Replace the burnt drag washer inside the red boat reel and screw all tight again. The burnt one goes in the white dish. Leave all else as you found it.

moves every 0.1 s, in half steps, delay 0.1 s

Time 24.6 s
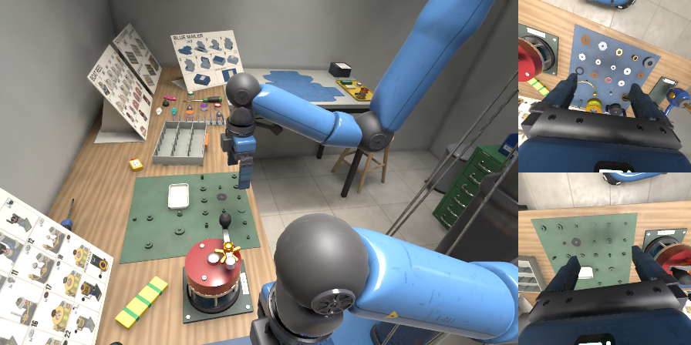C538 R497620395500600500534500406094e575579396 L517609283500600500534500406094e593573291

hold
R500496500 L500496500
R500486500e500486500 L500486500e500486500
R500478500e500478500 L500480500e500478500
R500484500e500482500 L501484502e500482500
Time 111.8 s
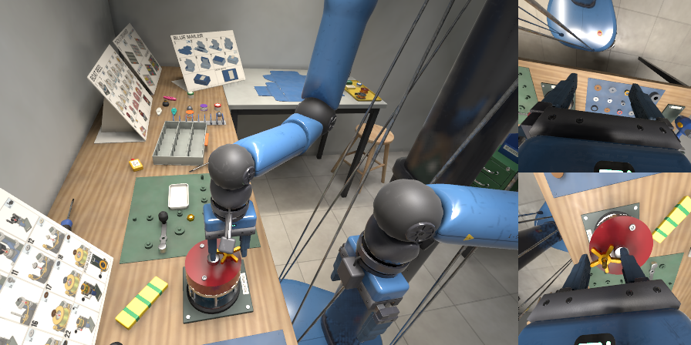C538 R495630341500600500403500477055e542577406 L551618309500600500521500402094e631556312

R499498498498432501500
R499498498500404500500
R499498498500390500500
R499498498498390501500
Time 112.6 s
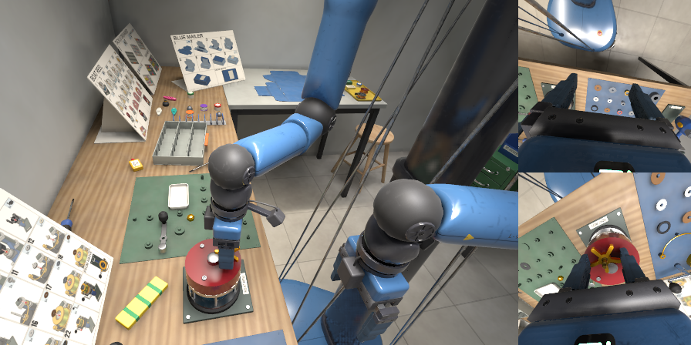C538 R495630341500600500506500400055e542577405 L551618309500600500521500402094e631556312

R499498498500390500500
R499498498500390500500
R499498498500390500500
R499498498500392500500
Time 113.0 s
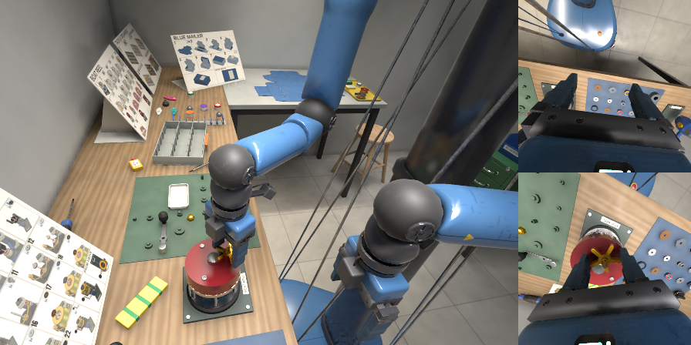C538 R495630341500600500578500438055e542577405 L551618309500600500521500402094e631556312

R499498498500392500500
R499498498500390500500
R499498498500390500500
R499498498500392500500
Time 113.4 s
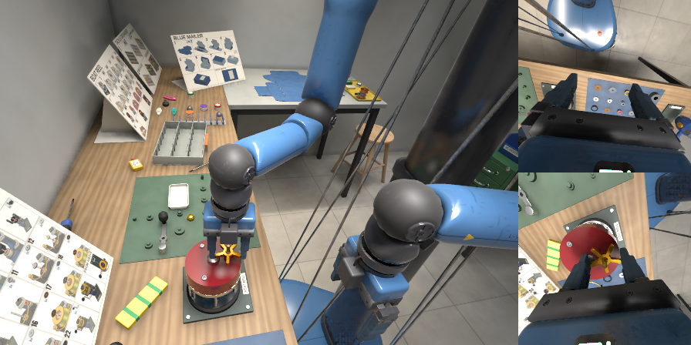C538 R495630341500600500597500526055e542577406 L551618309500600500521500402094e631556312

R499498498500392500500
R499498498500390500500
R499498498500390500500
R499498498500392500500
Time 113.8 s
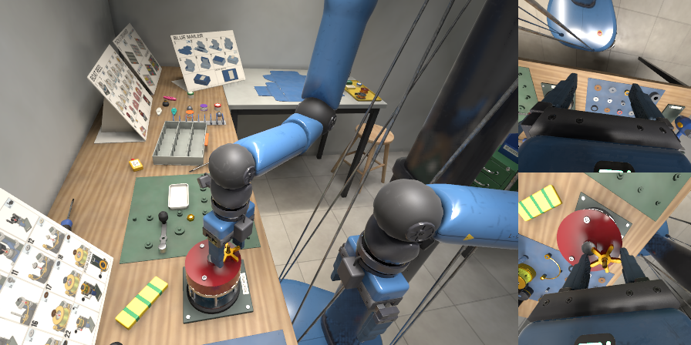C538 R495630341500600500555500584055e542577406 L551618309500600500521500402094e631556312

R499498498500392500500
R499498498500390500500
R499498498500390500500
R499498498500396500500
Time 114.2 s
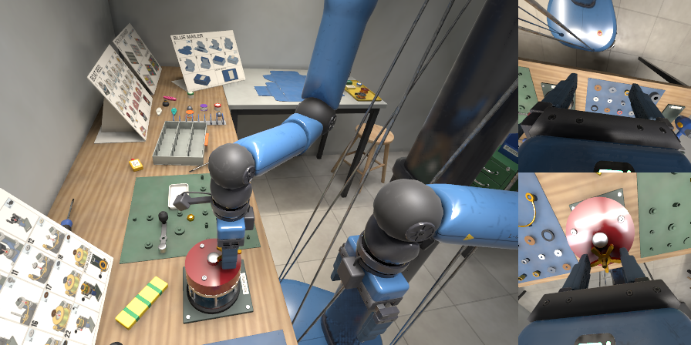C538 R495630341500600500475500597055e542577406 L551618309500600500521500402094e631556312

R499498498500422500500
R499498498500452500500
R499498498500476500500
hold
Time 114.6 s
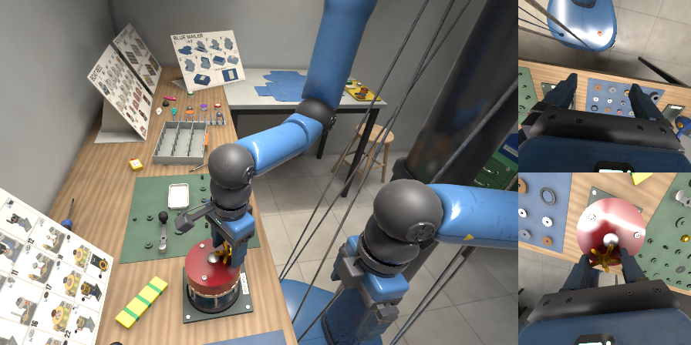C538 R495630341500600500430500571055e542577406 L551618309500600500521500402094e631556312

hold
R499498498500502500514
hold
hold
hold
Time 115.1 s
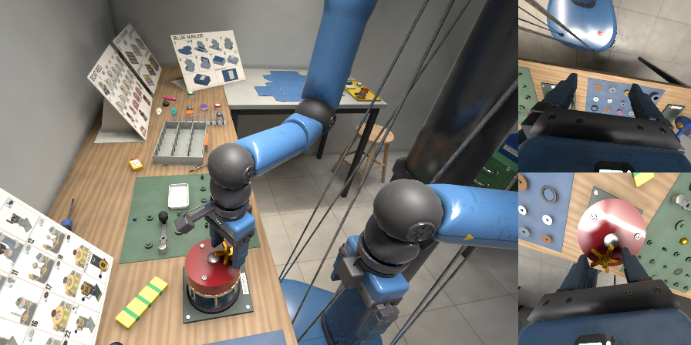C538 R495630340500600500430501571067e541577405 L551618309500600500521500402094e631556312

R501500502500502500500
R501500502500516500500
R501500502500534500500
R500500500500566500500
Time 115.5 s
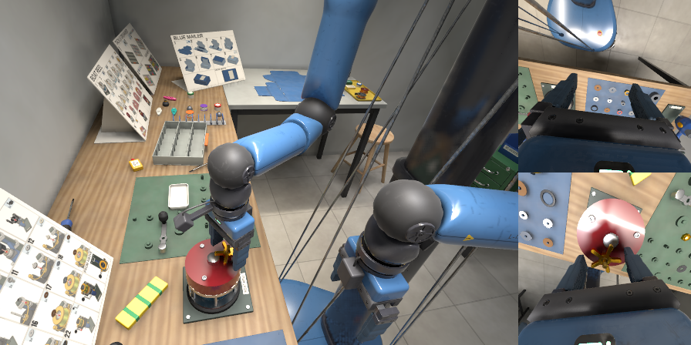C538 R495630340500600500436500577069e541577405 L551618309500600500521500402094e631556312

R500500500500594500500
R500500500500606500500
R500500500500608500500
R500500500500608500500
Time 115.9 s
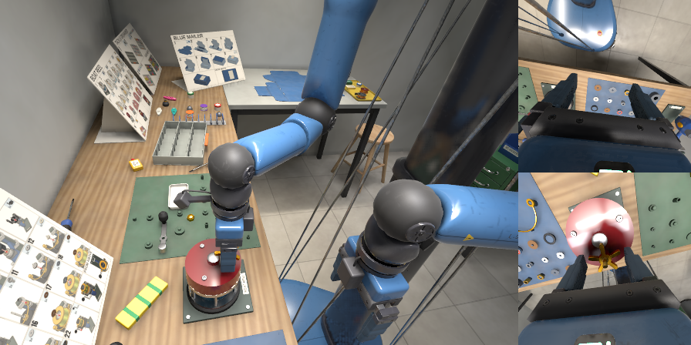C538 R495630340500600500502500600069e542577406 L551618309500600500521500402094e631556312

R500500500500608500500
R501500502500608500500
R501500502500608500500
R500500500500608500500
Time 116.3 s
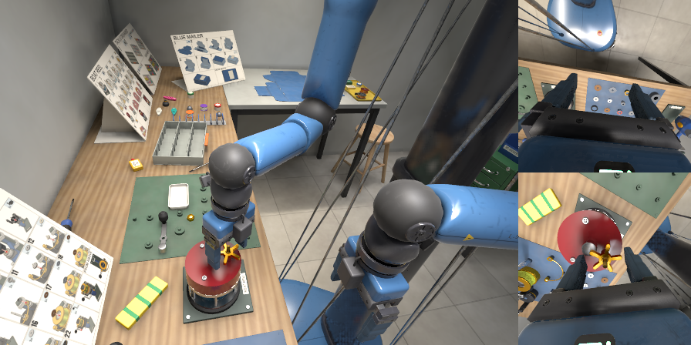C538 R495630341500600500575501567069e542577406 L551618309500600500521500402094e631556312

R500498500499608498500
R500498500499608498500
R500500500502608499500
R500500500502608499500
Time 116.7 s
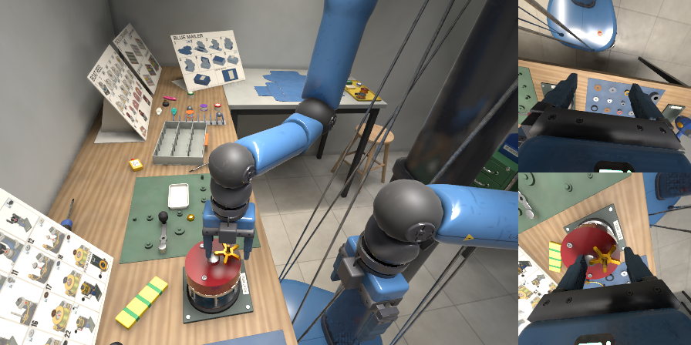C538 R495630341500600500598500480069e541577405 L551618309500600500521500402094e631556312

R500500500500608500500
R500500500500608500500
R500500500500608500500
R500498500500608500500
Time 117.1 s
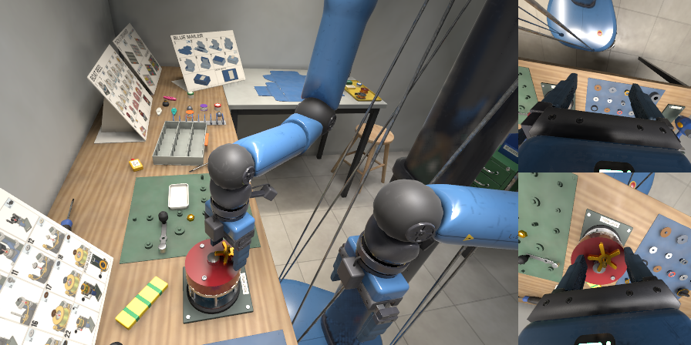C538 R495630340500600500560500420069e541577405 L551618309500600500521500402094e631556312

R500500500500608500500
R500500500498608501500
R500500500498608501500
R500500500500608500500
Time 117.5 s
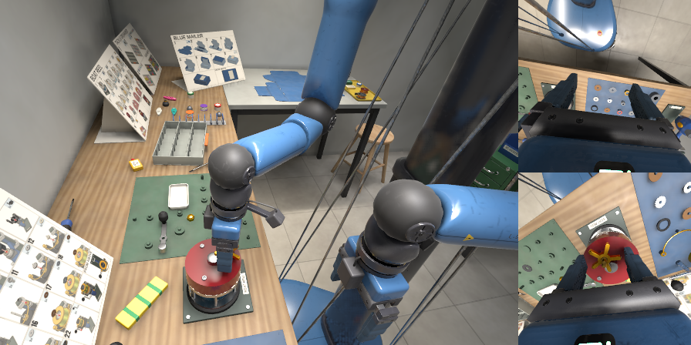C538 R495630340500600500482500402069e542577406 L551618309500600500521500402094e631556312

R500498500499608498500
R500498500500608500500
R500500500500608500500
R500500500500610500500
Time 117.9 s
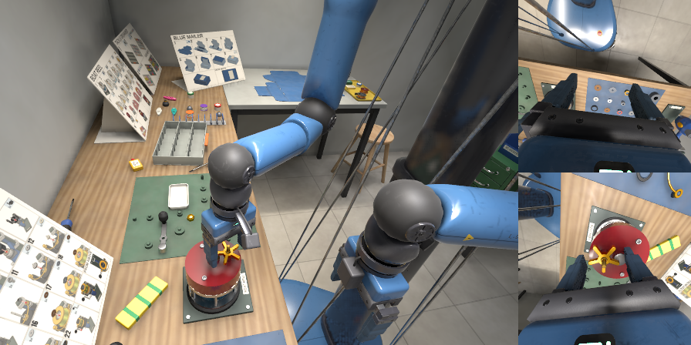C538 R495630340500600500411500455069e541577405 L551618309500600500521500402094e631556312

R500500500500604500500
R500500500500578500500
R500500500500548500500
R500500500500522500500
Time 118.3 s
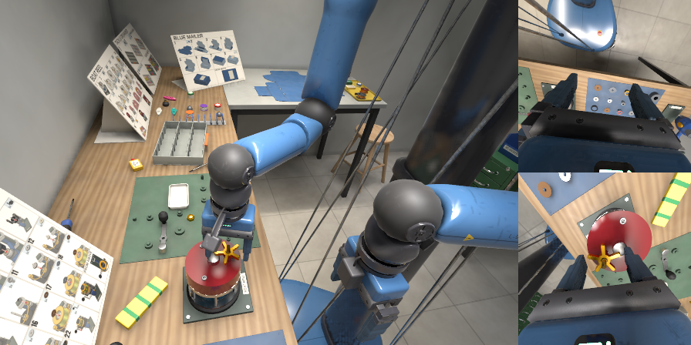C538 R495630340500600500401500514069e541577405 L551618309500600500521500402094e631556312

R500498500500506500500
hold
R500500500500500500460
R500500500500500500460
R500500500500500500460
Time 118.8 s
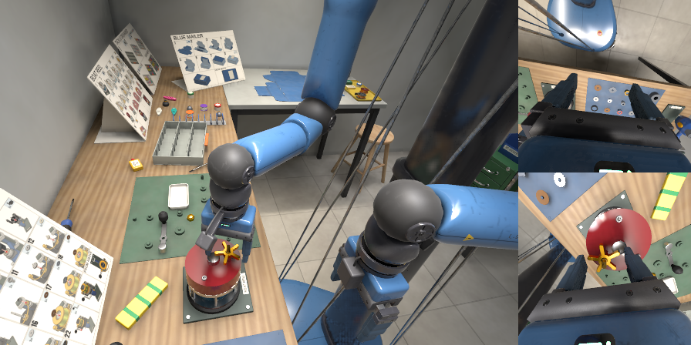C538 R495630340500600500401500517069e541577405 L551618309500600500521500402094e631556312

hold
hold
R500500500500500500460
R498500501500496500490
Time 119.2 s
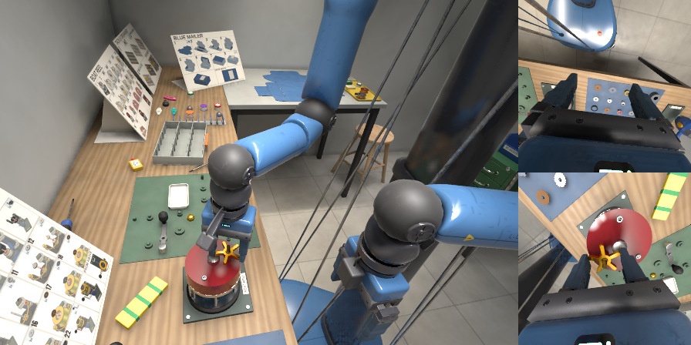C538 R495630340500600500401500517055e541577405 L551618309500600500521500402094e631556312

R498500501500484500490
R498500501500466500490
R498500501498434501500
R498500501498406501500
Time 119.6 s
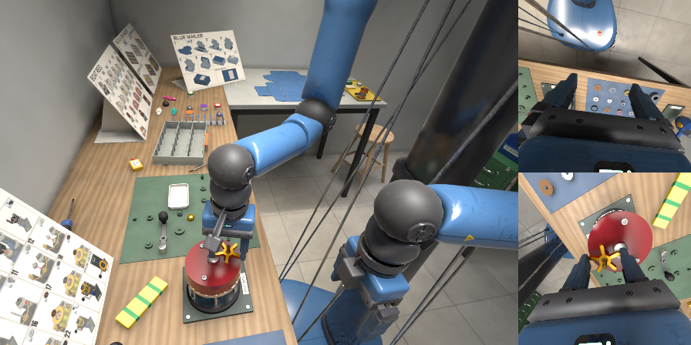C538 R495630340500600500401500489055e542577406 L551618309500600500521500402094e631556312

R498500501500392500500
R498500501501390502500
R498500501500392500500
R497500500500392500500
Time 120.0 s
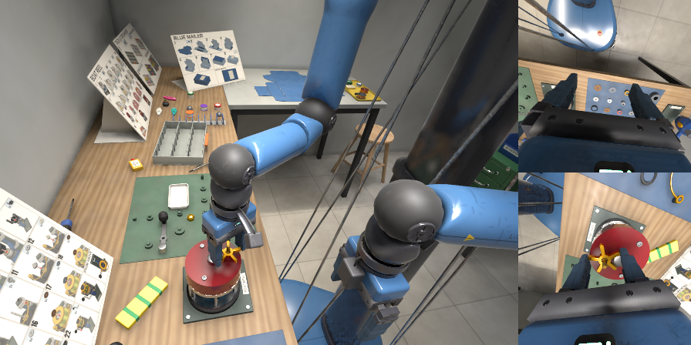C538 R496630340500600500433500426055e542577405 L551618309500600500521500402094e631556312

R497498500498392501500
R497498500498390501500
R497498500498390501500
R497500500498392501500
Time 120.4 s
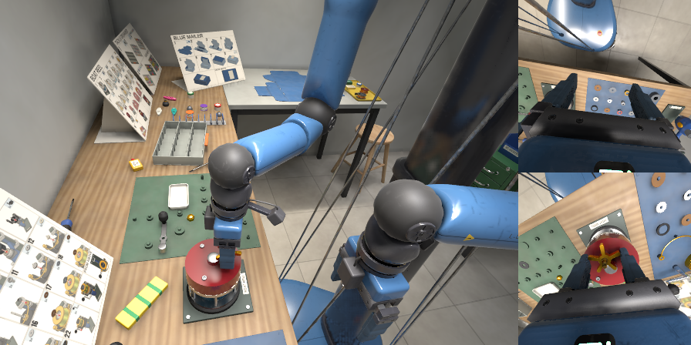C538 R496630341501600500509500400055e542577406 L551618309500600500521500402094e631556312

R496500498498392501500
R496498498498392501500
R496498498498392501500
R498498497498390501500
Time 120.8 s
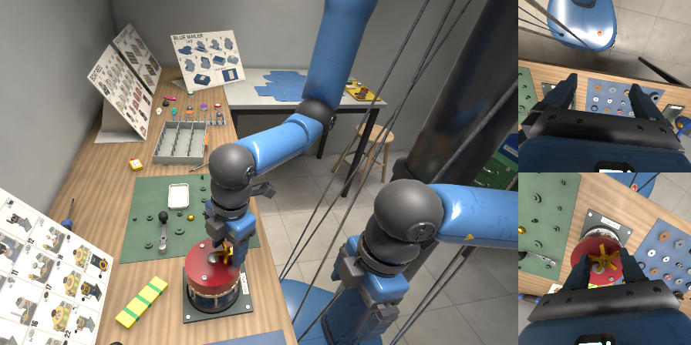C538 R496630341500600500579500439055e541577405 L551618309500600500521500402094e631556312

R498498497498390501500
R498500497500392500500
R498500497500392500500
R498498497499390498500
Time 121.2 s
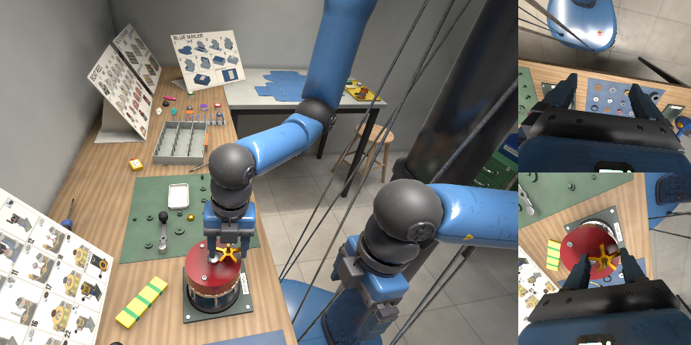C538 R495630341500600501596500527055e541577405 L551618309500600500521500402094e631556312

R500498497499390498500
R500498497499392498500
R500500497500392500500
R500500497500392500500
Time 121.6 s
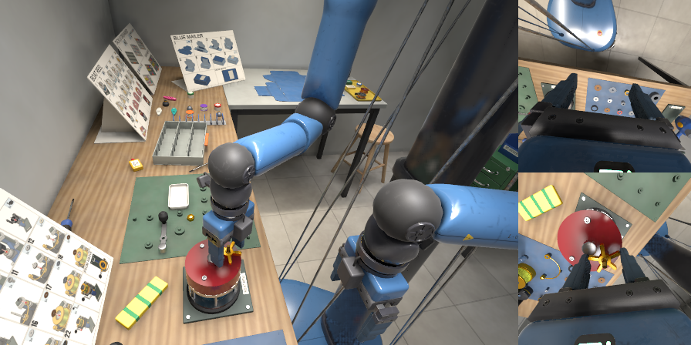C538 R495630341500600500545500589055e542577406 L551618309500600500521500402094e631556312

R500500497500392500500
R500500497500390500500
R502498499500392500500
R500498500500396500500
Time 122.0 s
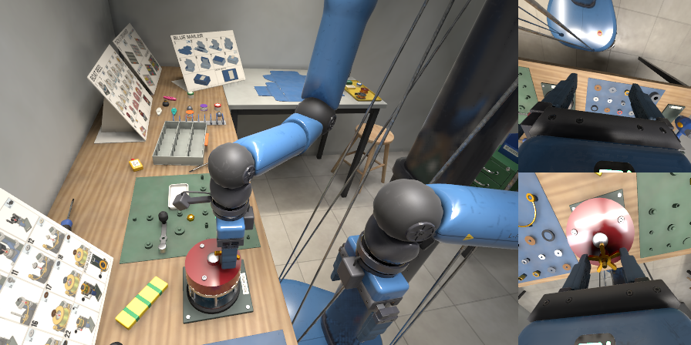C538 R495630341500600500465500594055e542577406 L551618309500600500521500402094e631556312

R500500500500422500500
R500500500500452500500
R500500500500476500500
hold
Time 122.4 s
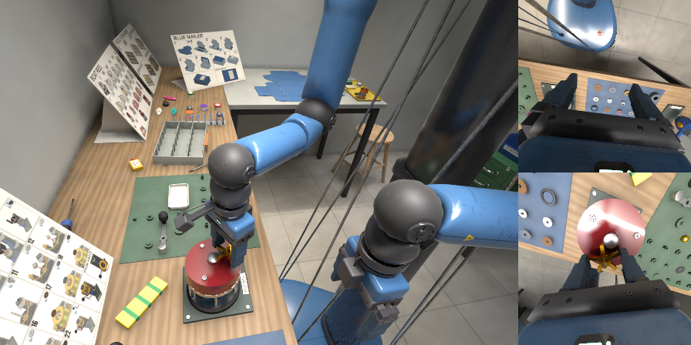C538 R495630340500600500431500572055e542577406 L551618309500600500521500402094e631556312

hold
R500500500500500500514
hold
hold
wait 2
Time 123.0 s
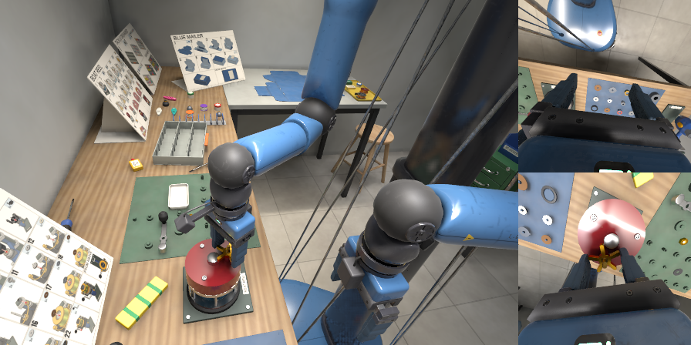C538 R495630340500600500430500571059e542577406 L551618309500600500521500402094e631556312

hold
R500498500500504500500
R500498500500516500500
R500500500500534500500
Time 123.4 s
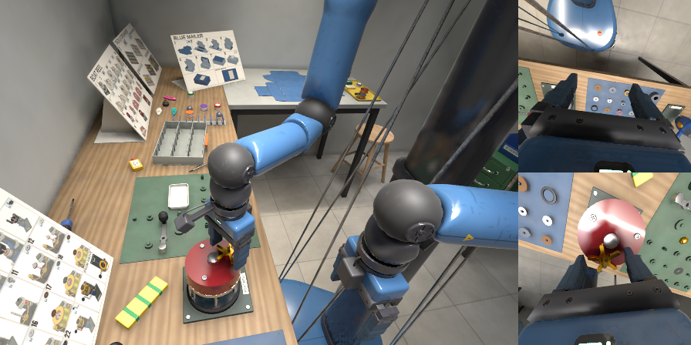C538 R495630340500600500432500573069e542577406 L551618309500600500521500402094e631556312

R500500500500566500500
R500500500500594500500
R500500500500606500500
R500500500500608500500
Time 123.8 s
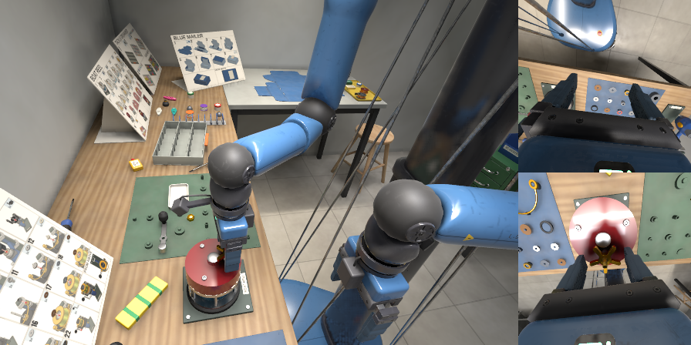C538 R495630340500600500481500598069e542577406 L551618309500600500521500402094e631556312

R500500500500608500500
R501498502500608500500
R501498502500608500500
R500500500500608500500
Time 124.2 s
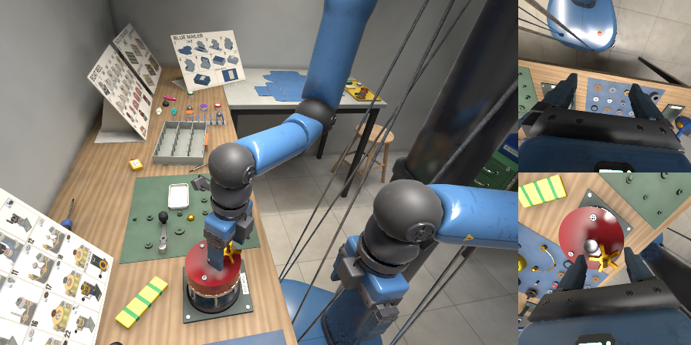C538 R495630341500600500567500574069e542577406 L551618309500600500521500402094e631556312

R500500500499608498500
R500500500499608498500
R500500500500608500500
R500500500500608500500
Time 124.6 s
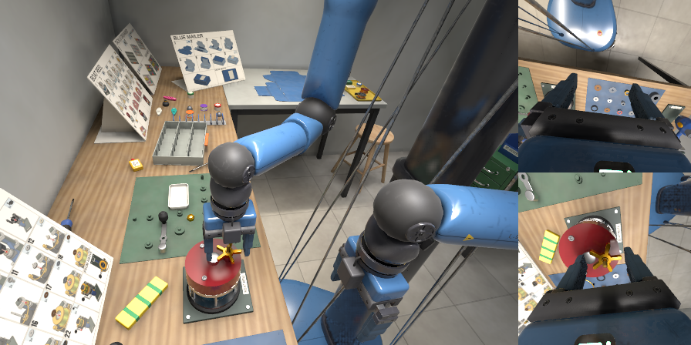C538 R495630341500600499599500511069e542577406 L551618309500600500521500402094e631556312

R500500500500608500500
R500500500502608499500
R500498500499608498500
R500498500500610500500
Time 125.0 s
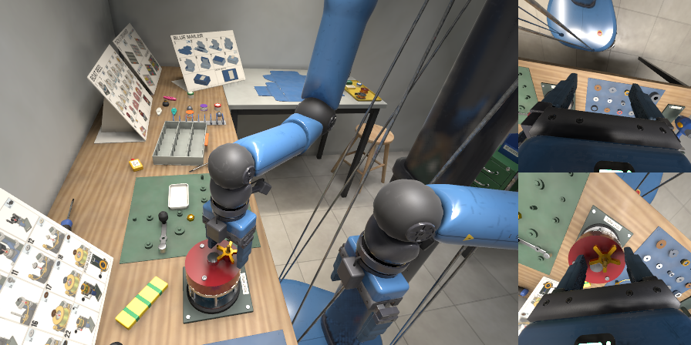C538 R495630340500600500568500427069e542577406 L551618309500600500521500402094e631556312

R500500500500608500500
R500500500500608500500
R500500500500608500500
R500500500500608500500
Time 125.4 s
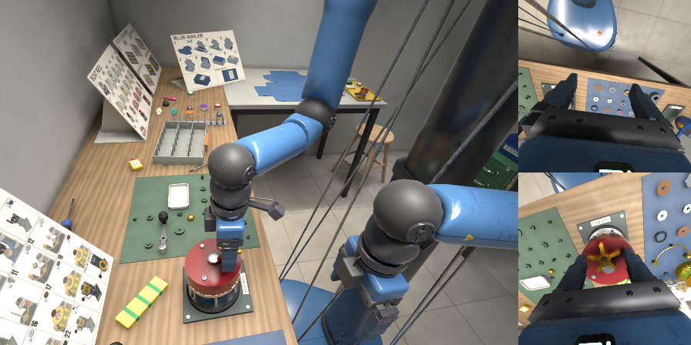C538 R495630341500600500503500400069e541577405 L551618309500600500521500402094e631556312

R500500500500608500500
R500500500500608500500
R500498500498608501500
R500498500498608501500
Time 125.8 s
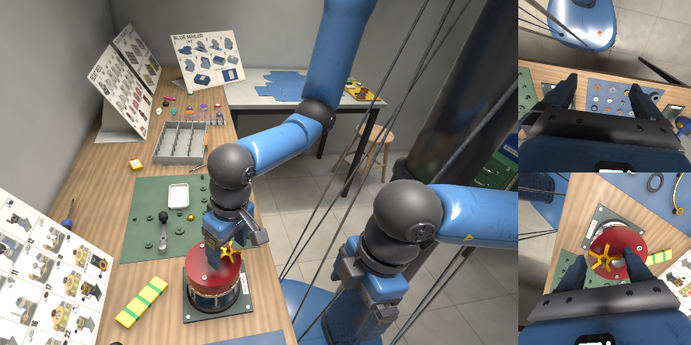C538 R495630340500600500428500430069e541577405 L551618309500600500521500402094e631556312

R500500500500608500500
R500500500499604498500
R500500500500578500500
R500500500500548500500
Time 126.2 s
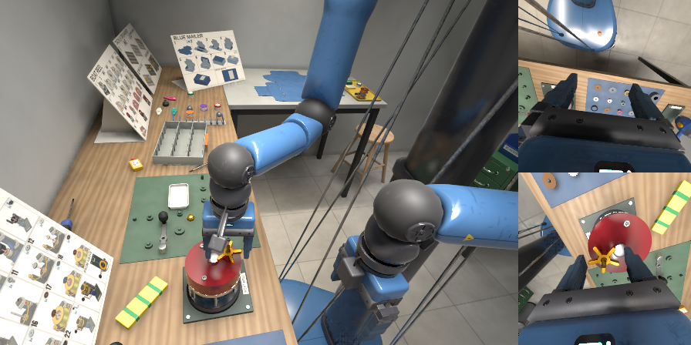C538 R495630340500600500400500501069e541577405 L551618309500600500521500402094e631556312

R502500499500522500500
R500500500500506500500
hold
R500498500500500500460
R500498500500500500460
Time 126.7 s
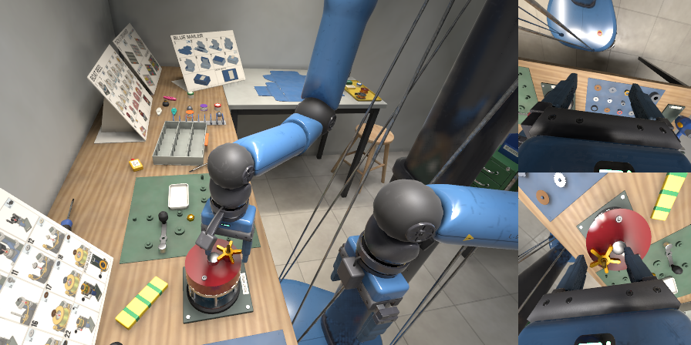C538 R495630340500600500401500517069e541577405 L551618309500600500521500402094e631556312

R500500500500500500460
hold
R500500500500500500460
R500498500500500500490
R500498500500498500490
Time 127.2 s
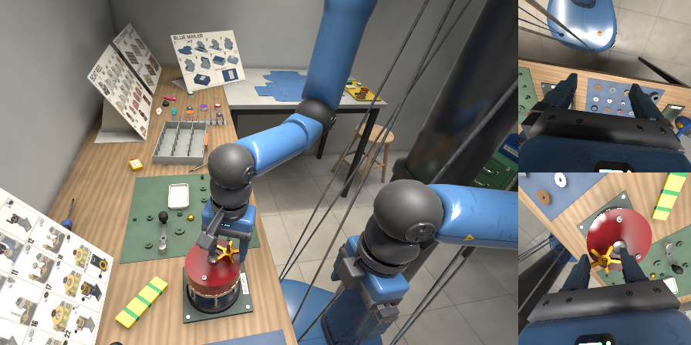C538 R495630340500600500401500517055e541577405 L551618309500600500521500402094e631556312

R500498500500484500490
R500498500498464501500
R498498501498434501500
R498498501500406500500
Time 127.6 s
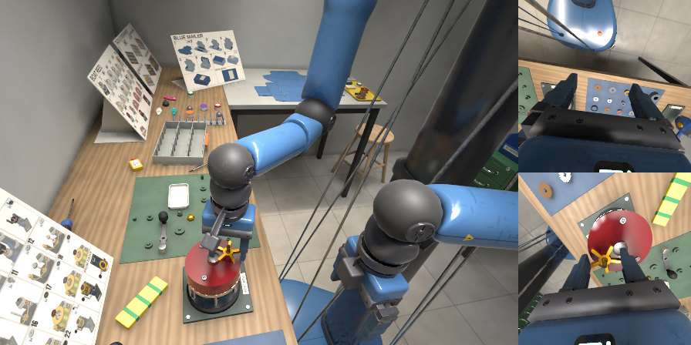C538 R495630340500600500400500503055e542577406 L551618309500600500521500402094e631556312

R498498501501396502500
R498498501501394502500
R497498500500392500500
R497498500498390501500
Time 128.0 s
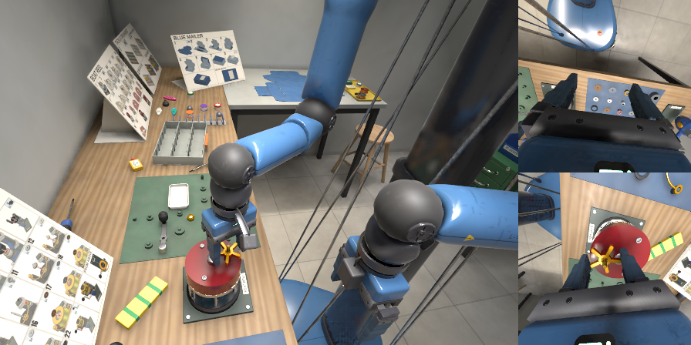C538 R496630340501600500432500426055e541577405 L551618309500600500521500402094e631556312

R497498500498392501500
R497498500498392501500
R497498500498392501500
R497498500498390501500
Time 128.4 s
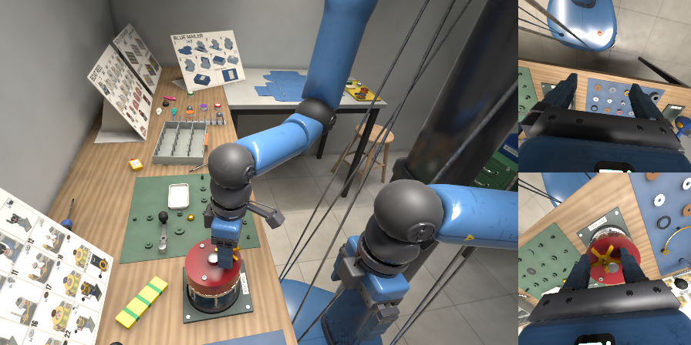C538 R496630341501600500498500400055e541577405 L551618309500600500521500402094e631556312

R497498500498392501500
R496498498498392501500
R498498497498392501500
R498498497498392501500
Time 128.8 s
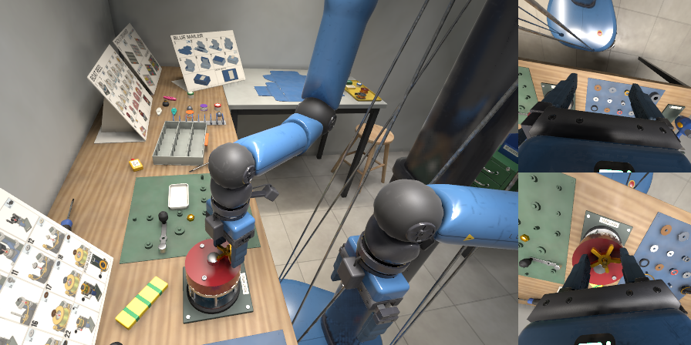C538 R496630341500600500573500431055e541577405 L551618309500600500521500402094e631556312

R498498497498392501500
R498498497500392500500
R498498497499390498500
R499498498499390498500
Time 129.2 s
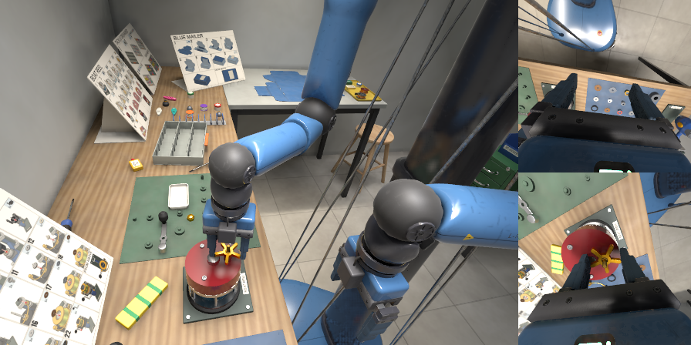C538 R495630341500600501600500506055e542577405 L551618309500600500521500402094e631556312

R499498498499392498500
R500498497500392500500
R500498497500392500500
R500498497500392500500
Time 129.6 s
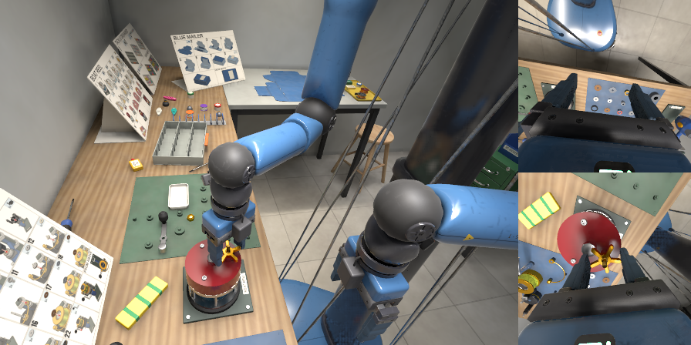C538 R495630341500600500554500584055e542577406 L551618309500600500521500402094e631556312

R500498497500392500500
R500498497500392500500
R500498500500392500500
R500498500500396500500
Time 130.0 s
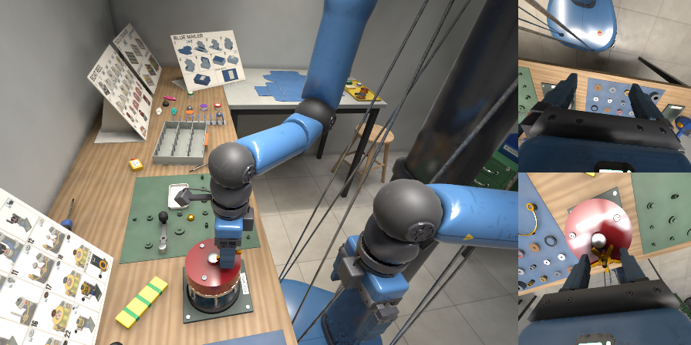C538 R495630341500600500485500599055e542577406 L551618309500600500521500402094e631556312

R500498500500422500500
R500498500500450500500
R500498500500476500500
hold
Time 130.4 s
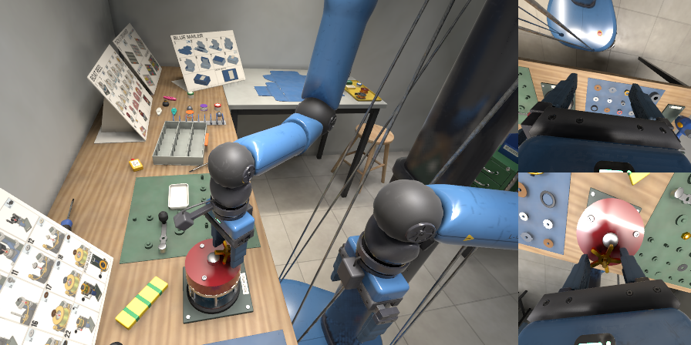C538 R495630340500600500430500572055e542577406 L551618309500600500521500402094e631556312

hold
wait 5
R498498501500500500514
hold
hold
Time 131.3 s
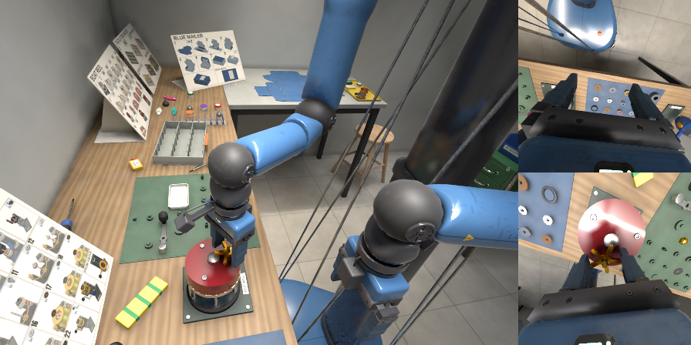C538 R495630340500600500430500571056e542577406 L551618309500600500521500402094e631556312

hold
R501500502500508500500
R500500500500522500500
R502500499500550500500
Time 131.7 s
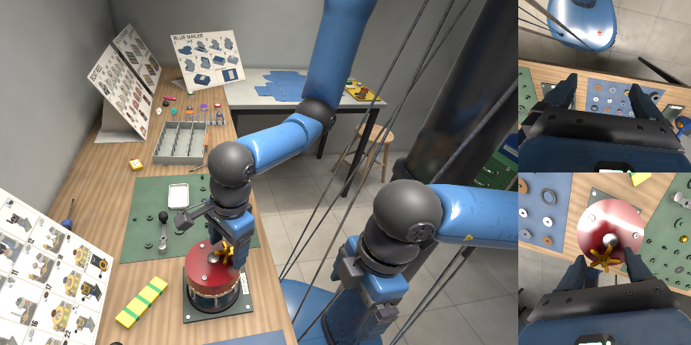C538 R495629341500600499433500575069e542577406 L551618309500600500521500402094e631556312

R502500499500582500500
R501500502500602500500
R500500500500608500500
R500500500500608500500
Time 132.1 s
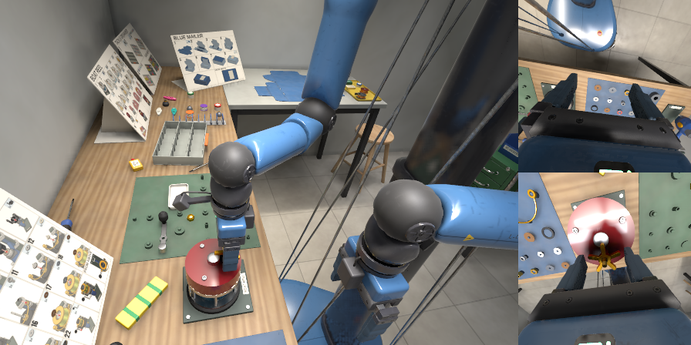C538 R495629341500600500491500600069e542577406 L551618309500600500521500402094e631556312

R500498500500608500500
R500498500499608498500
R500500500499608498500
R500500500502608499500
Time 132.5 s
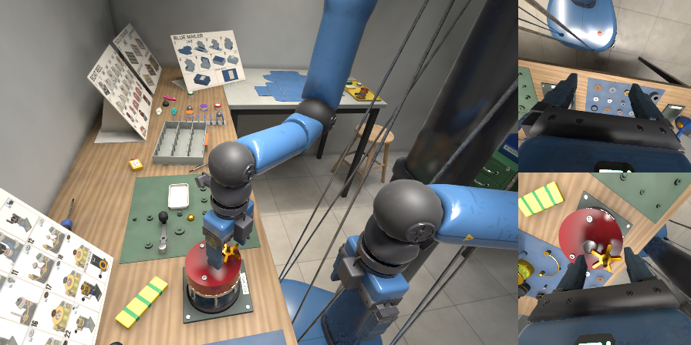C538 R495629340500600499567501574069e542577406 L551618309500600500521500402094e631556312

R500500500502608499500
R500500500500608500500
R501500502500608500500
R500498500500608500500
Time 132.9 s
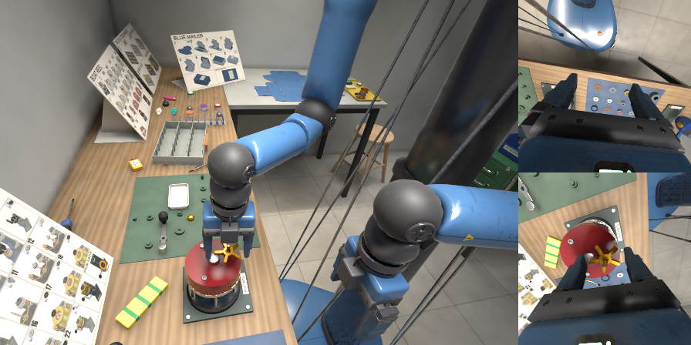C538 R495629341500600500600500490069e542577406 L551618309500600500521500402094e631556312

R500500500500608500500
R500500500500608500500
R500500500500608500500
R500498500500608500500
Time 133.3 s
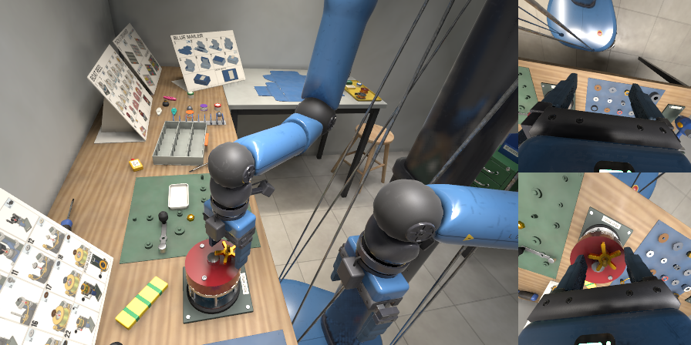C538 R495629341500600500568500427069e541577405 L551618309500600500521500402094e631556312

R500500500500608500500
R500500500500608500500
R500500500500608500500
R500498500500610500500
